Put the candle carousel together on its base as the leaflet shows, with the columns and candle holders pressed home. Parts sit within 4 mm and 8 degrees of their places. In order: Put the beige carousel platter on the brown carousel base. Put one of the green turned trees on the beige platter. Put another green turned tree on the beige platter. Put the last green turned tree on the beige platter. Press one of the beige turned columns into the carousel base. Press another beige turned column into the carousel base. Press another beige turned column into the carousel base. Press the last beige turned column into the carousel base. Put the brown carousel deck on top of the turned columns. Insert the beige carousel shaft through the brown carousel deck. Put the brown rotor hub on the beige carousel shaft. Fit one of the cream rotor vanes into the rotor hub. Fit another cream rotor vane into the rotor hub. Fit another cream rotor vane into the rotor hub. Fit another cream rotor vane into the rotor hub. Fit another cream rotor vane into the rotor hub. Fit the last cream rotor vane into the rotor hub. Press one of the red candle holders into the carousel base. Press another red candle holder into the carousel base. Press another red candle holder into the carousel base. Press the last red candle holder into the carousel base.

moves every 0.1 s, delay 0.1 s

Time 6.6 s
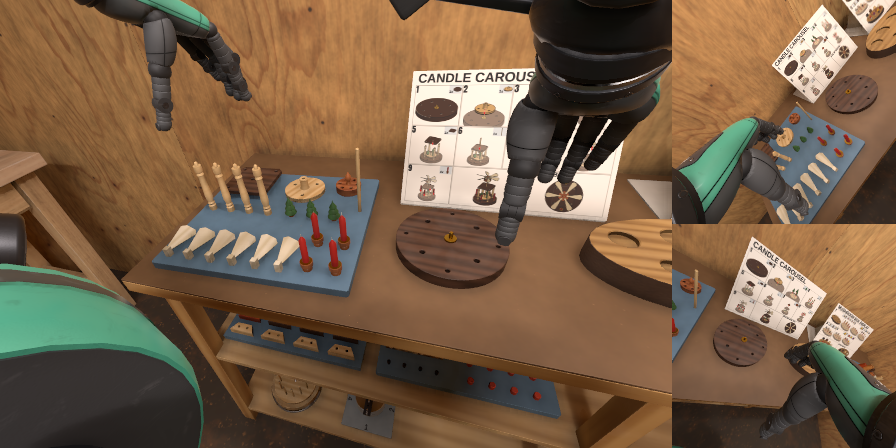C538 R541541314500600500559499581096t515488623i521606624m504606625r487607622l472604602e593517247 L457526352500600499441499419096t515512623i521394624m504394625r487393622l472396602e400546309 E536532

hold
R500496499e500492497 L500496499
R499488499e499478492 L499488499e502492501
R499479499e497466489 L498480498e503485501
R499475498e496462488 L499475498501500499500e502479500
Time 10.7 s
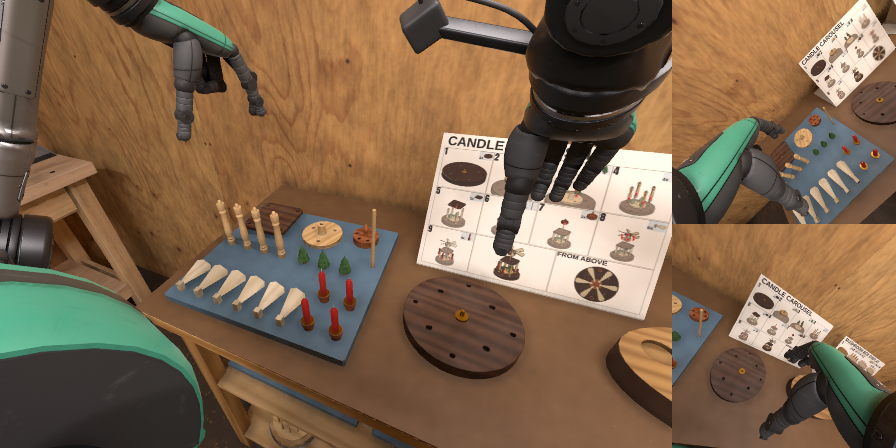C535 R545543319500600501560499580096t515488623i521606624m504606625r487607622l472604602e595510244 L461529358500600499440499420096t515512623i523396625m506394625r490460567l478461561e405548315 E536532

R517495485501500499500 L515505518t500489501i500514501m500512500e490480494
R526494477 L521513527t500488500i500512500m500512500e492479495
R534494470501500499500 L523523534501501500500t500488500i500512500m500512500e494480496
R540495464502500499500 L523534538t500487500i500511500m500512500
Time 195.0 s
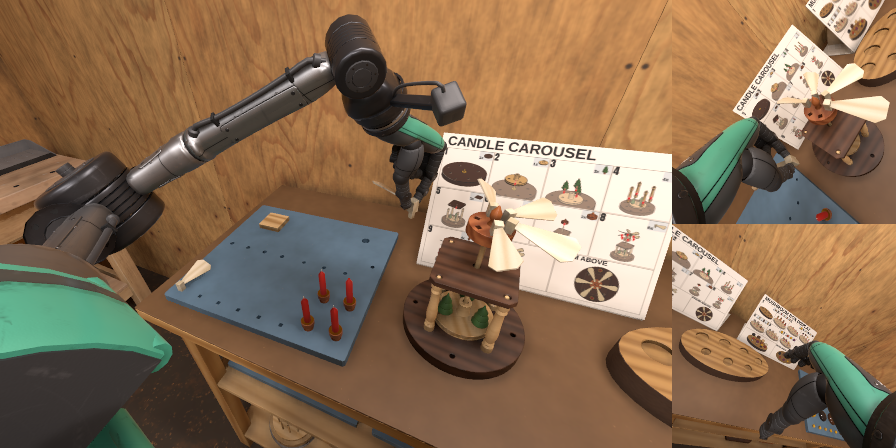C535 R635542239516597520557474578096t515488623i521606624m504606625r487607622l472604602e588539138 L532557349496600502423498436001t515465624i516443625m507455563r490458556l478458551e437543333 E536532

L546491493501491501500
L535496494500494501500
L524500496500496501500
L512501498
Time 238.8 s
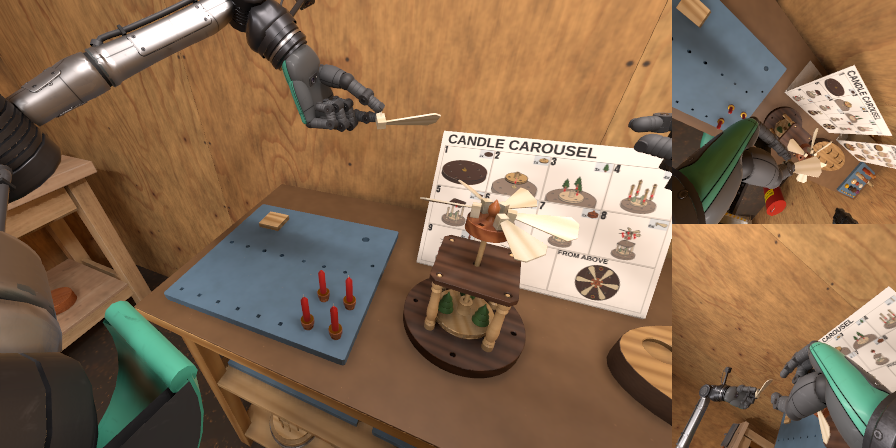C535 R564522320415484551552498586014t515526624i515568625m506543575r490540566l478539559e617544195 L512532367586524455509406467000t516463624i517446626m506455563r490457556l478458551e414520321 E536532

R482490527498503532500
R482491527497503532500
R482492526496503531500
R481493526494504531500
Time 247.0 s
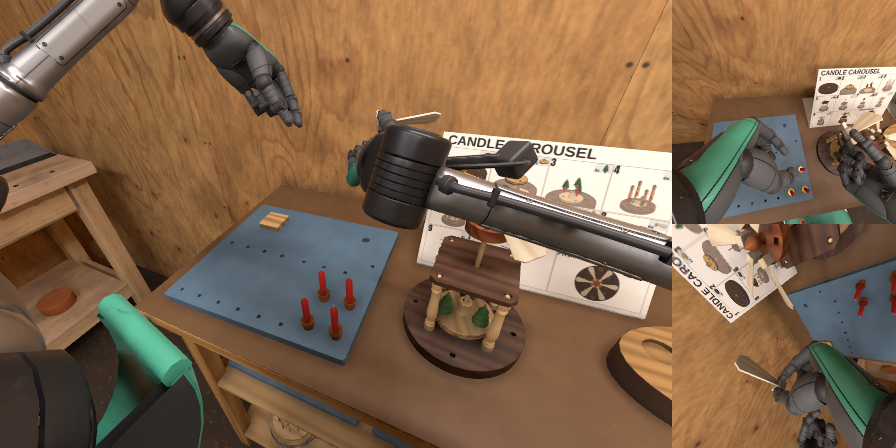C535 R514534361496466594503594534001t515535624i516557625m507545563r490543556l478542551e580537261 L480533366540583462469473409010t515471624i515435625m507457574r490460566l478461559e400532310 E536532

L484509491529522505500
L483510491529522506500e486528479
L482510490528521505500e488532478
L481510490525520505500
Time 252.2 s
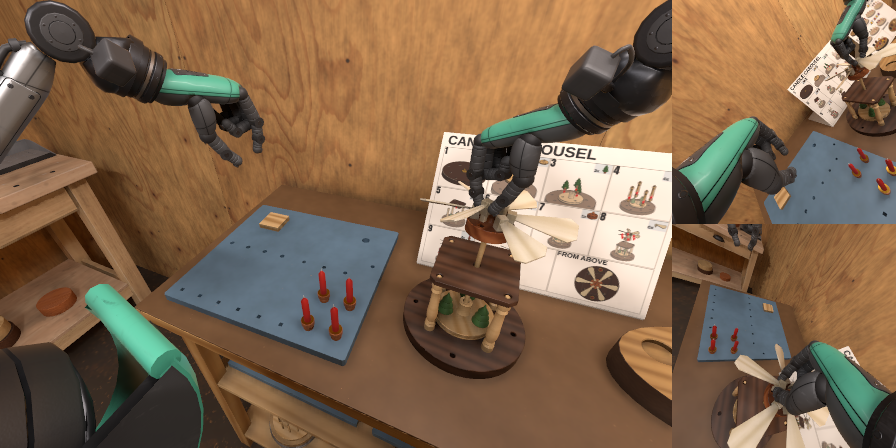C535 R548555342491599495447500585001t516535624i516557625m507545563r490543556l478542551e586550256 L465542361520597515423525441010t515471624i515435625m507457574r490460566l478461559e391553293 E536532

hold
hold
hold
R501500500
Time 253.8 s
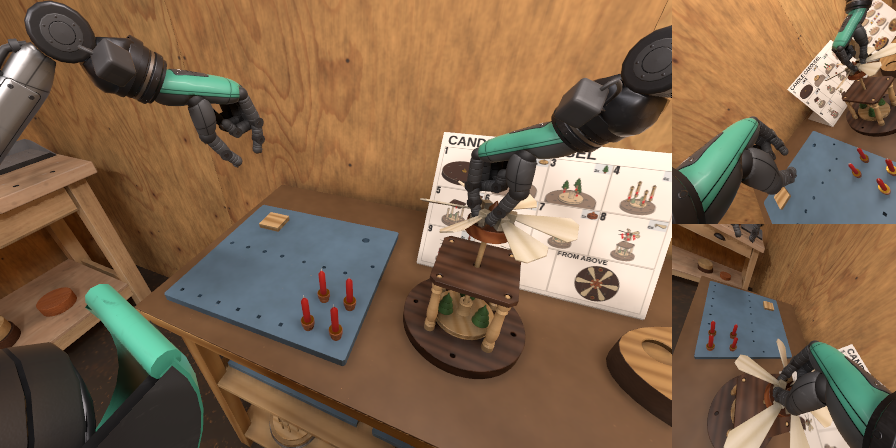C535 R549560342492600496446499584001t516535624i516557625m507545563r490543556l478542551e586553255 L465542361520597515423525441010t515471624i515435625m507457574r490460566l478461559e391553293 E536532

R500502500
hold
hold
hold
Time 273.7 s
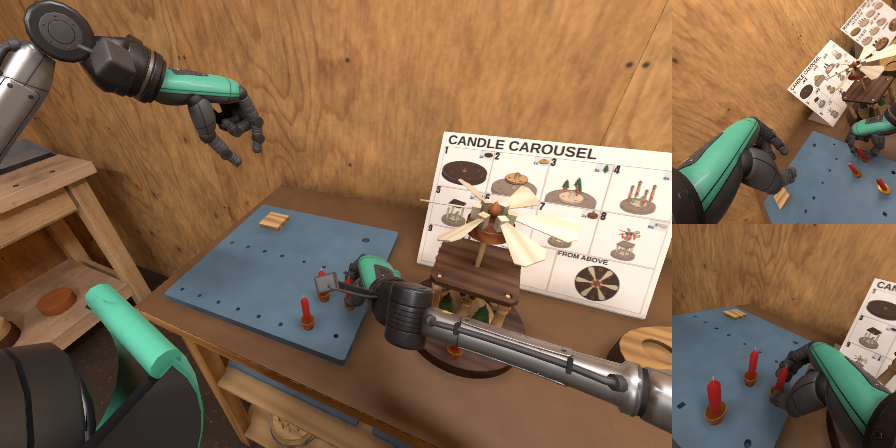C535 R502609352464588532519474595017t515531624i524562625m507563625r490540566l479539560e578555259 L465542361520597515423525441010t515471624i515435625m507457574r490460566l478461559e391553293 E536532

Rt500504500i500495500m500496500
Rt500504500i500495500m500496500
Rt500504500m500495500
R500499500t500501499i500498499m499500500
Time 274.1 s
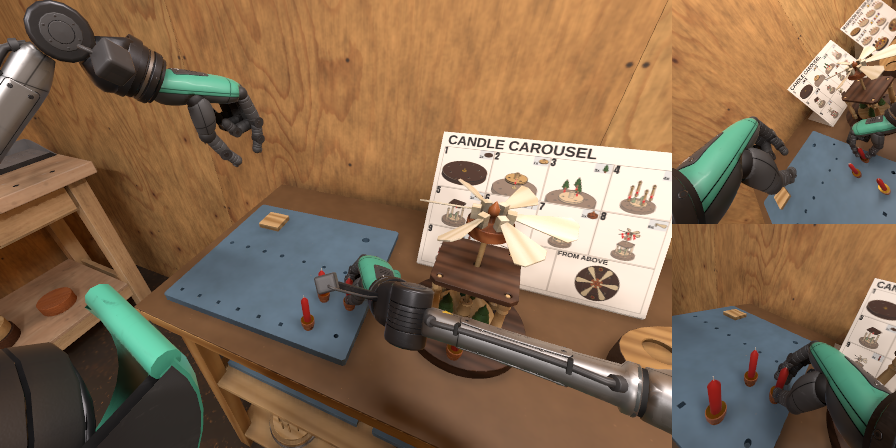C535 R502609352464588532519474595009t515534625i524558626m507558625r490540566l479539560e578555259 L465542361520597515423525441010t515471624i515435625m507457574r490460566l478461559e391553293 E536532

Rt500505498i499497498m500499499r500500499l500500499
Rt501509497i499495498m500498498r500500497l500500497
Rt501510497l501500497
Rr500500497
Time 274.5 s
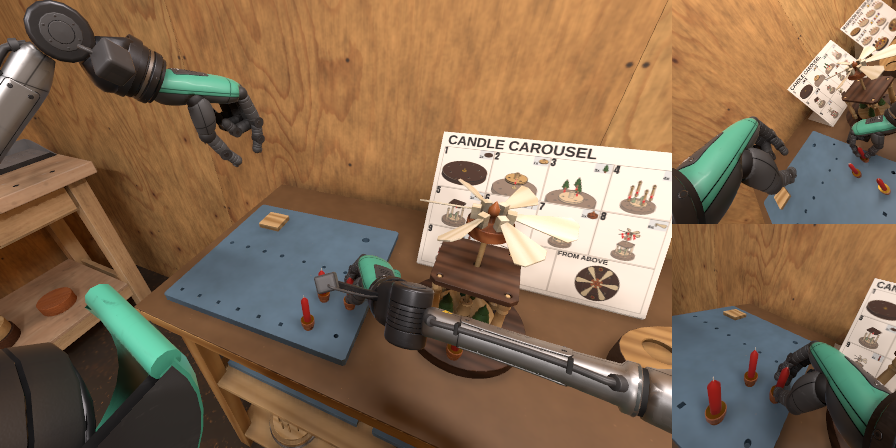C535 R502609352464588532519474595006t515536624i524558625m507558624r490540563l479539557e578555259 L465542361520597515423525441010t515471624i515435625m507457574r490460566l478461559e391553293 E536532

R500498500t501506499m500499500r500500497l501501497
R500492498
R499485494r500500497
R497484480r500500497l500500498
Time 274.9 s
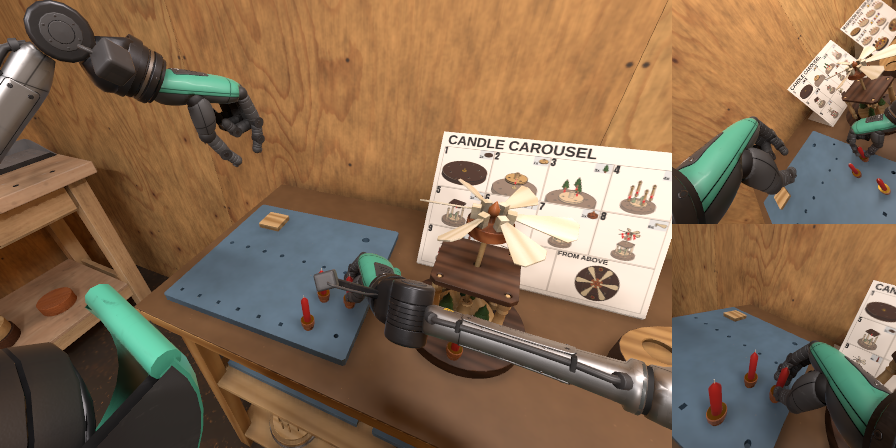C535 R502605351464588532519474595006t515536624i524557625m507558624r490540560l479540554e579554259 L465542361520597515423525441010t515471624i515435625m507457574r490460566l478461559e391553293 E536532

R498486466t502507498i499494499m499497499l500500498e518493490
R503485453499499499500
R510483446498499498500t502509497i499494498m500496499r499501498l500501498
R521484445498500498500t502510497i498493498m500497499e535488474
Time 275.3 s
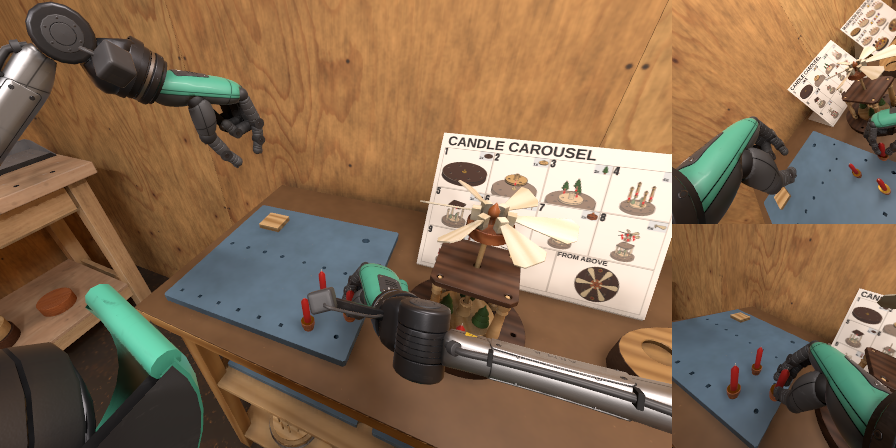C535 R503599333465588531518474595005t515536624i524556626m506556624r490540558l479540552e590551253 L465542361520597515423525441010t515471624i515435625m507457574r490460566l478461559e391554293 E536532

R532485448498500498500t502511496i498493497e538484467
R542487454497500498500r500502499l500501499e539482459
R549489461497500497500e539480451
R554491468497499497500e535480444
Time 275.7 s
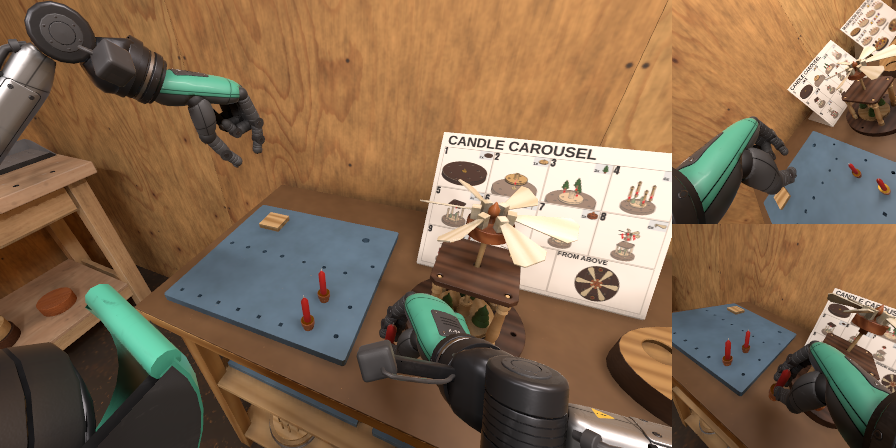C535 R520593313468590529518476595004t515537624i524556625m506556624r490542556l478542551e606544235 L465542361520597515423525441010t515471624i515435625m507457574r490460566l478461559e391554293 E536532

R558493474496499497500e529480440
R561496481496500497500e522480440
R562498487497500497500e515482442
R563500496497500498500e508483452
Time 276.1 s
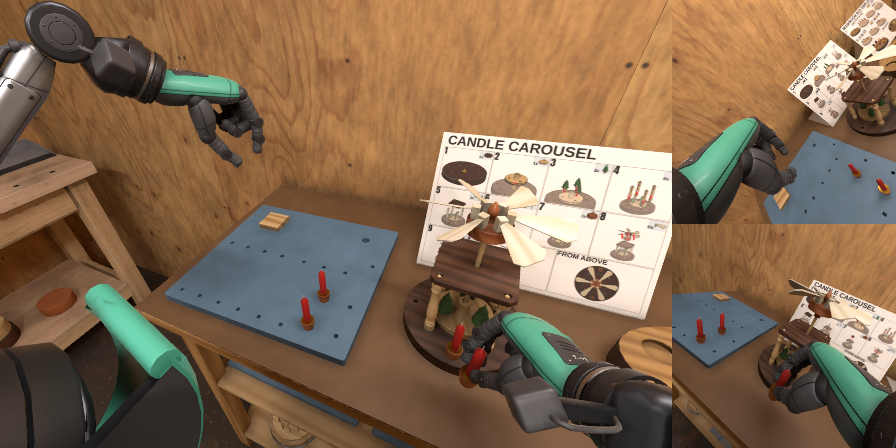C535 R546591304472593525517479596004t515537624i524556625m506556624r490542556l478542551e617536210 L465542361520597515423526441010t515471624i515435625m507457574r490460566l478461559e391554293 E536532

R563502504497500498500
R558506515498500498500
R550509525498500498500t503510497r500501500
R535513535498500498500
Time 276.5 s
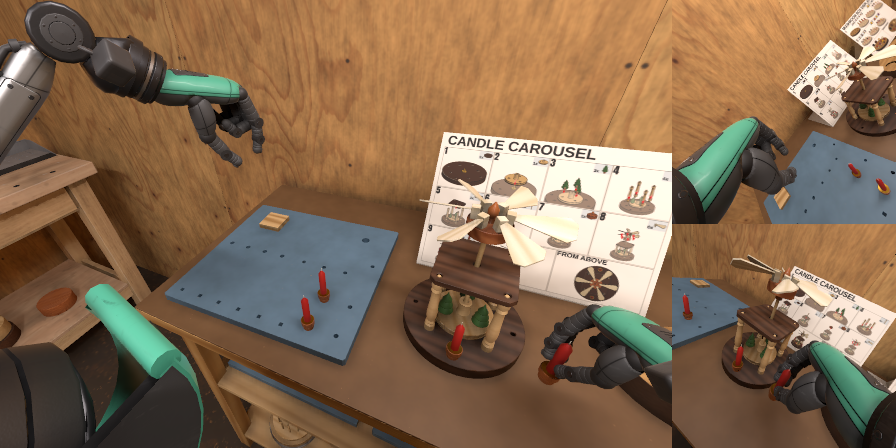C535 R571593309474594522516482597004t515537624i524556625m506556624r490542556l478542551e617532202 L465542361520597515423525441010t515471624i515435625m507457574r490460566l478461559e391554293 E536532

R520515542499500498500e495497538
R504516545499500498500
R492514543499500498500
R487512534
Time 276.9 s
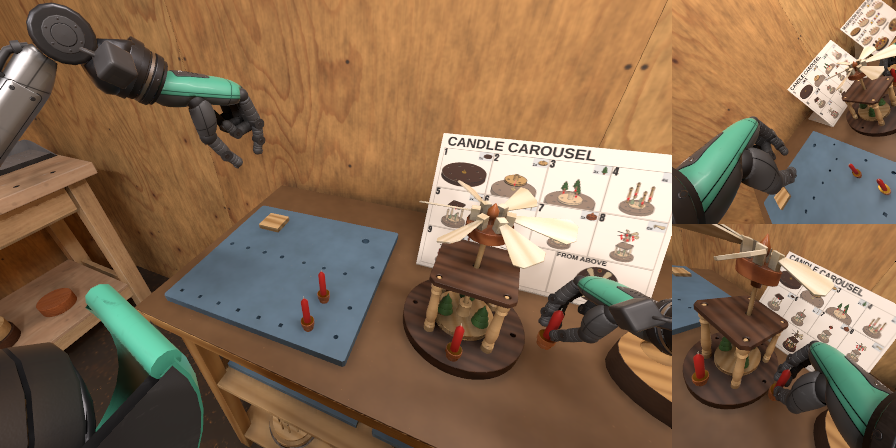C535 R575600328476595519515484598005t515537624i524556625m506556624r490543556l478542551e614532220 L465542361520597515423525441010t515471624i515435625m507457574r490460566l478461559e391554293 E536532

R489508523
R493504512
Rt503509498i498494498
Rt503507498i499495498m500499499
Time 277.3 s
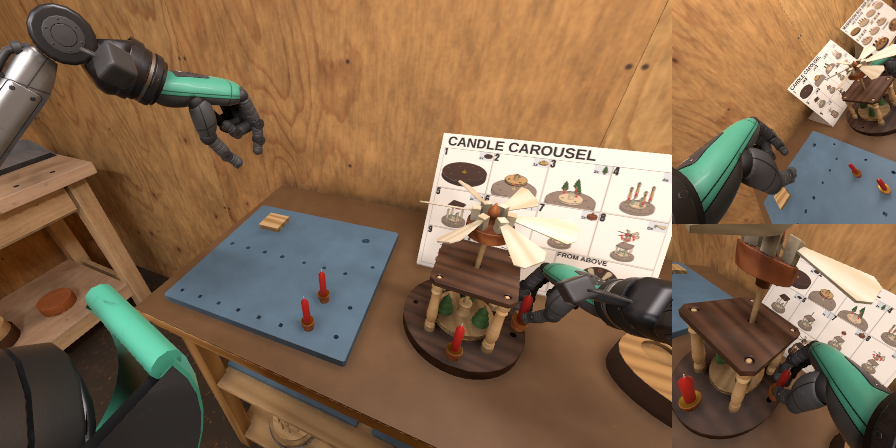C535 R572603334476595520515484597005t515536624i524556625m506556624r490543556l478542551e611534227 L465542361520597515423525441010t515471624i515435625m507457574r490460566l478461559e391554293 E536532

hold
hold
R499503499
R499507498
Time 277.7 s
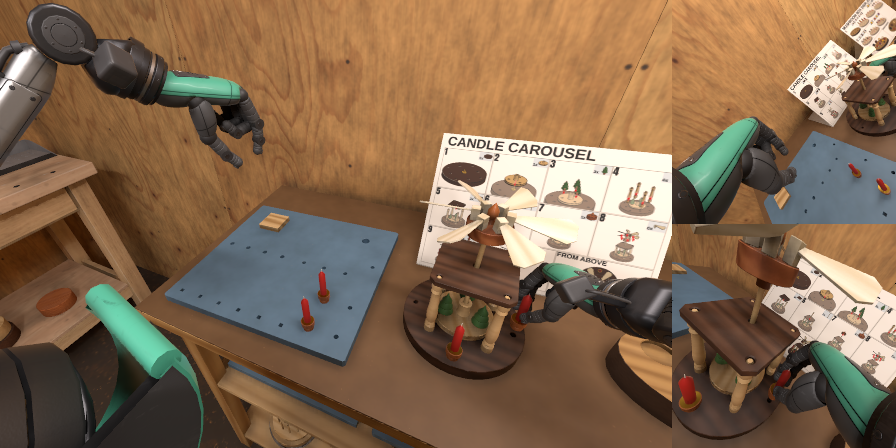C535 R572603334477595520516484597005t516536624i524557625m506556624r490543556l478542551e611535227 L465542361520597515423525441010t515471624i515435625m507457574r490460566l478461559e391554293 E536532

R499509498
R499508499
R500504500
R500502500
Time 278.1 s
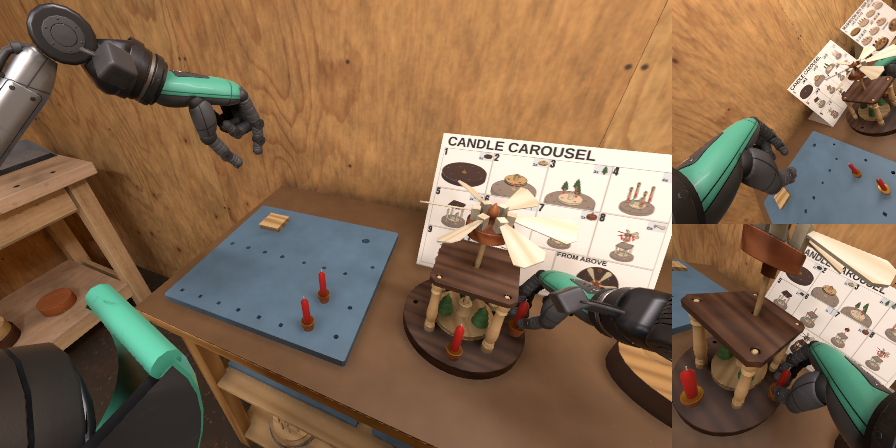C535 R572606334477595520516483597005t516537624i524557625m506556624r490543556l478542551e611537227 L465542361520597515423525441010t515471624i515435625m507457574r490460566l478461559e391554293 E536532

Rt501508498i498493498m500498500
Rt501509497
Rt501510497i498492497m500497499
R502505499500500502500
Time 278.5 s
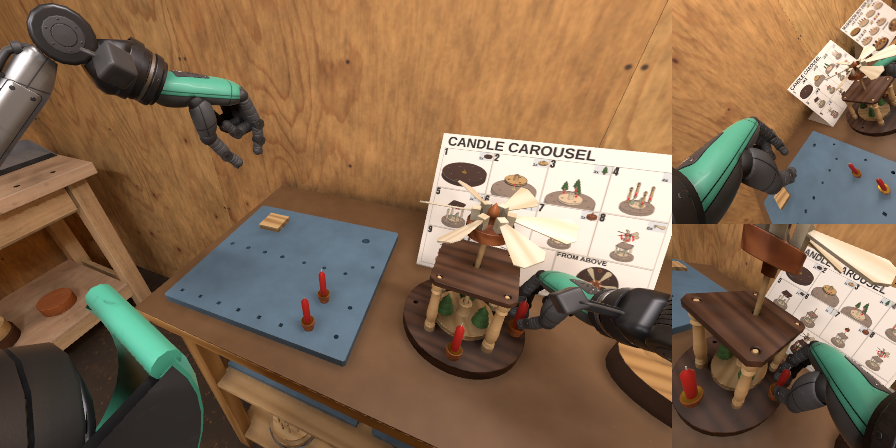C535 R572606334477595520516483597005t516537624i524557626m506556624r490543556l478542551e612537227 L465542361520597515423525441010t515471624i515435625m507457574r490460566l478461559e391554293 E536532

R503508499501500504500
R502510499
R501511500
R501512500
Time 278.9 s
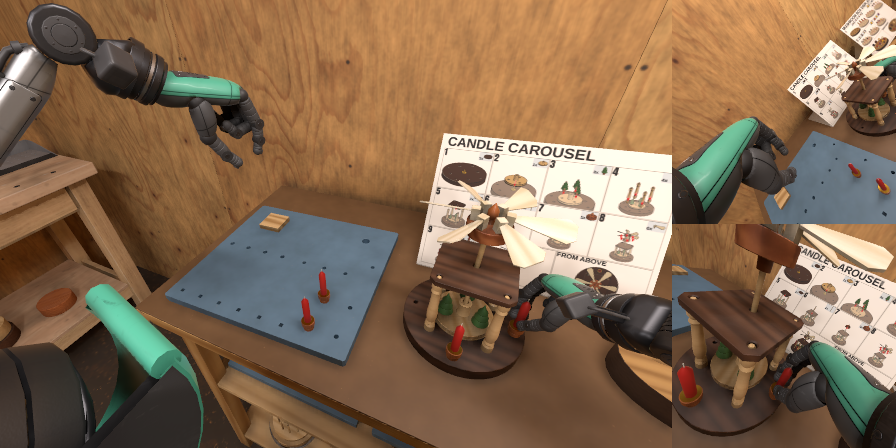C535 R573608334473594521516482597004t516538624i524556625m506557624r490543556l478542551e612539226 L465542361520597516423526441010t515471624i515435625m507457574r490460566l478461559e391554293 E536532

R500513500e499503503
R499513499e499503503
R499514499t499508497e499506502
R500513500e499507501
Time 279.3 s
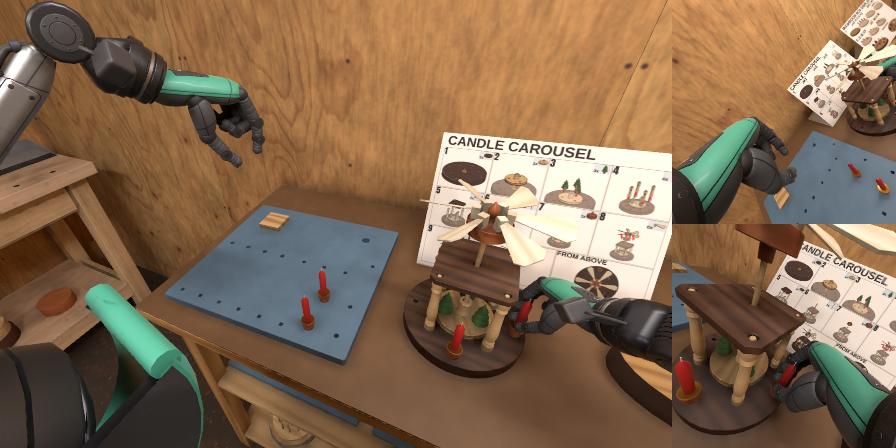C535 R573610334473594522516482597003t518538624i524556625m506557624r490543556l478542551e612539227 L465542361520597516423526441010t515471624i515435625m507457574r490460566l478461559e391554293 E536532

R500509500
R501504500t498507498m500495499
R501500500
R501499500
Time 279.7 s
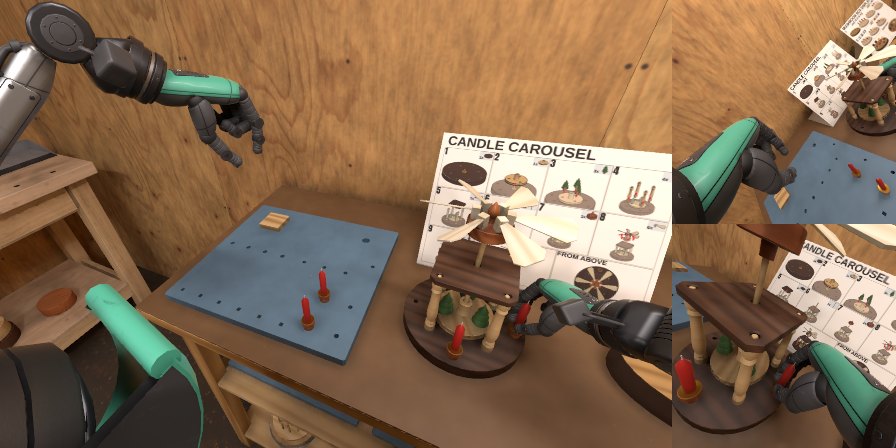C535 R572610334473594521516483597004t517537624i524555625m506557625r490543556l478542551e612539227 L465542361520597515423525441010t515471624i515435625m507457574r490460566l478461559e391554293 E536532

hold
Rt497509497i499495498m500496498
Rt497507498i499496499m500497498
R500500500t497505498
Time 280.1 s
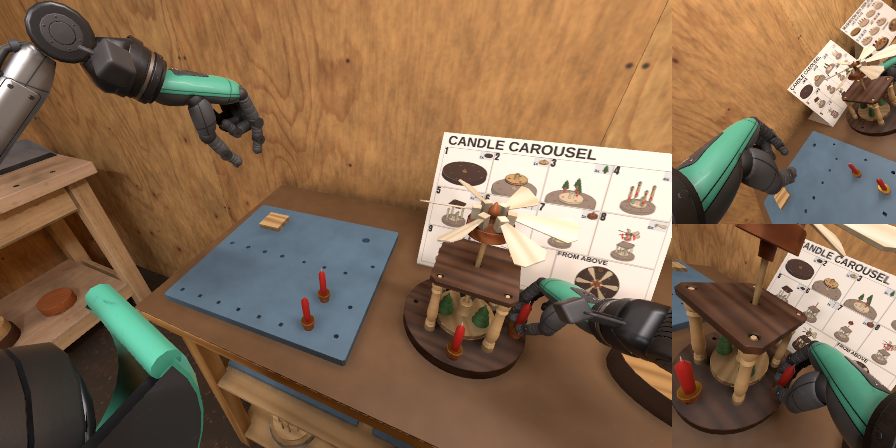C535 R572610334473594521516483597004t517537624i524555625m506557624r490543556l478542551e612539227 L465542361520597515423525441010t515471624i515435625m507457574r490460566l478461559e391554293 E536532

Rm500497499 Lt500504501i500494502m499500505
Lt500517503i499480503m499495523
Lt500531501i505469501m498471544
Lt500534498i505469498m497448545
Lt500526496i506477496m498445528
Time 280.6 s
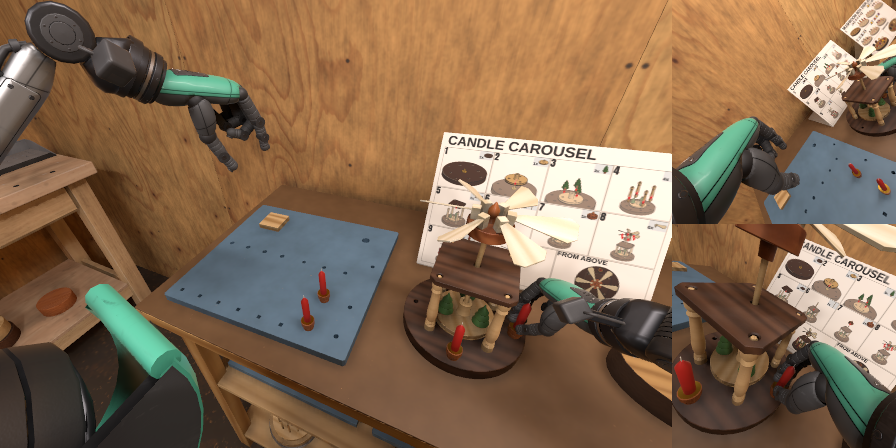C535 R572610334473594521516483597004t516537624i524555625m506557625r490543556l478542551e612539226 L465542361520597515423525441049t515492627i517411628m504445608r490460566l478461559e391554293 E536532

Li506488497m503464508
Lm503482500
hold
Lm501496500
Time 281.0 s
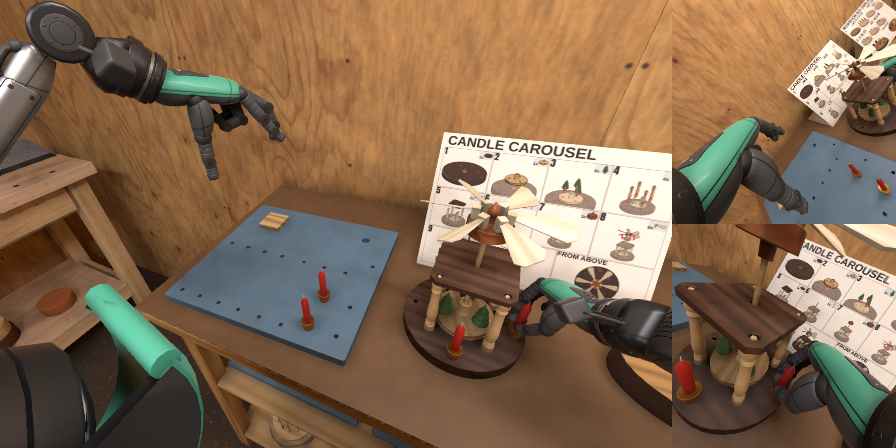C535 R572610334473594521516483597004t516537624i524555625m506557625r490543556l478542551e612539226 L465542361520597515423525441096t515511623i524397625m506396625r490460566l478461559e391554293 E536532

Lt500501500
hold
Rt498504499i499498499m500498499 Lt500492501i500502500m500503500
Rt499501500i500499500m500499500 Lt500488501i500508500m500509500
Rt500499500i500501500m500501500 Lt500486501i500510500m500512500
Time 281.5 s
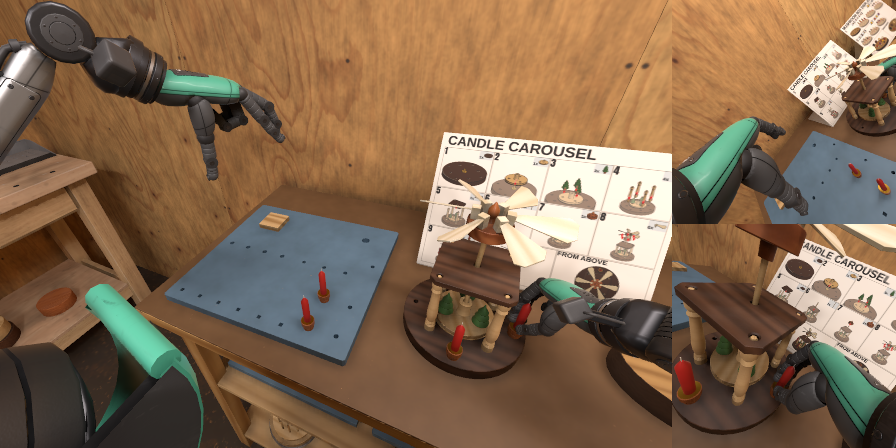C535 R572610334473594521516483597005t516536624i524556625m506557625r490543556l478542551e611539226 L465542361520597515423525441093t515507624i524401626m506397625r490460566l478461559e391554293 E536532

Rt500499500i500501500m500502500 Lt500490501m500512500
Rt500498500i500502500m500502500 Li500508499m500512500
Rt500497500i500503500m500503500 Lt500498499i500511500m500512500
Rt500493500i500509500m500507500r500499502l500499501 Lt500499498i500512500m500512500
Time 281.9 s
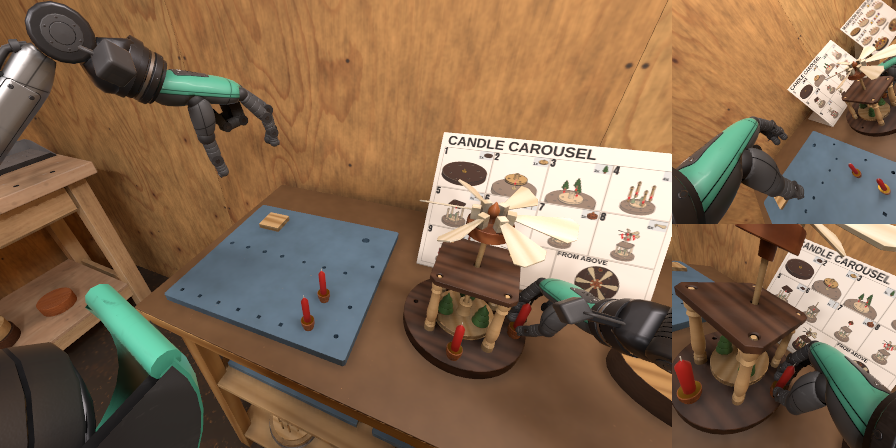C535 R572610334473594521516483597009t515534624i524558626m506559625r490543556l478542551e611539226 L465542361520597515423525441068t515496625i524413625m506413625r490460566l478461559e391554293 E536532

Rt500489500i499514499m500511500r500497503l500498504 Lt500493499i500512500m500512500
Ri500511500r500497504l500499503 Lt500490500i500512500m500512500
Ri500506500r500499506l501499505 Lt500489500i500512500m500512500
Rr500500505 Lt500489500i500505500m500505500
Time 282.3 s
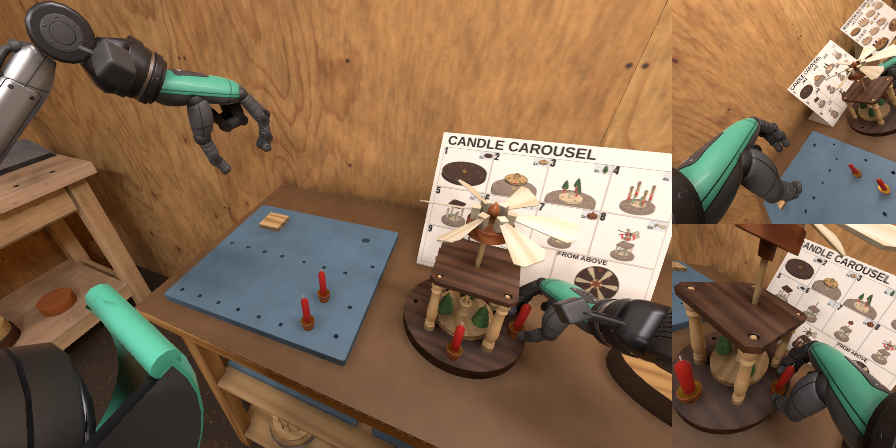C535 R572610334473594521516483597031t515524624i524571625m506570625r490540560l478540554e611539226 L465542361520597515423525441045t515488625i524428626m506428625r490460566l478461559e391554293 E536532

Rr500499503l500500503 Lt500490500i500505500m500505500
Rr500500502l500500502 Lt500489500
Rr500500502l500500502 Lt500498499i500504499m500504499
Lt501494499i499505499m500505499r500499498l501499498
